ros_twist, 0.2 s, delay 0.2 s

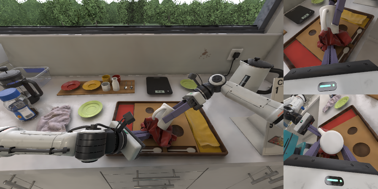R 472 -129 70, -22 82 -54, 76 -21 -62, 76. L 412 -36 35, 47 -55 -69, -75 -66 0, 2. Base. Head -3 39. Camera 154 -4 465, 78 -4 -63, -5 -100 0

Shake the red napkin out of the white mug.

right_twist: {linear: {x: 0.002, y: -0.002, z: -0.001}, angular: {x: 0.03, y: 0.03, z: 0.00}}
right_gripper: {position: 0.067}
left_twist: {linear: {x: -0.010, y: 0.015, z: -0.010}, angular: {x: 0.00, y: 0.00, z: 0.00}}
left_gripper: {position: 0.000}
cmd_vel: {linear: {x: 0.000, y: 0.000}, angular: {z: 0.00}}
head: {pan: 0.00, tilt: 0.00}
